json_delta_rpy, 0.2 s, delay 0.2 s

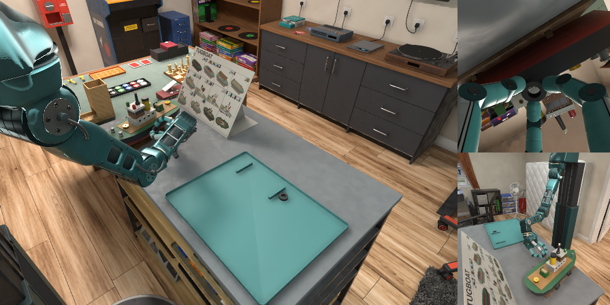R 476 404 915, -21 93 -31, -55 15 82, 25, tips 0 -20 152, 18 10 152, -19 11 152. Base. Camera 42 -527 1586, 52 58 -63, 75 -67 0

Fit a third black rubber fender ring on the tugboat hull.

{"arm": {"position": {"x": -1.4, "y": 5.1, "z": -2.4}, "grip": 0.07}}
